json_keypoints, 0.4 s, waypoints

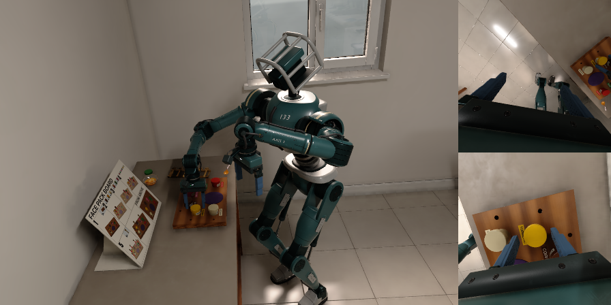R 534 -70 66, 13 20 -97, 85 -52 1, 64. L 470 299 351, 0 0 -100, 0 -100 0, 110. Base. Camera 990 1153 1017, -42 -78 -47, -85 51 -9
{"right": {"points": [518.1, -94.2, 182.7, 498.2, -47.9, 65.9, 569.9, -92.1, 66.6]}, "left": {"points": [469.6, 299.2, 470.9, 469.6, 234.2, 350.9, 469.6, 364.2, 350.9]}, "base": [0.0, 0.0, 0.000]}

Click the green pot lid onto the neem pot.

{"right": {"points": [519.9, -150.4, 219.3, 508.5, -99.4, 103.3, 572.2, -154.7, 103.4]}, "left": {"points": [469.5, 299.2, 470.9, 469.5, 234.2, 350.9, 469.5, 364.2, 350.9]}, "base": [0.1, 0.1, 0.000]}
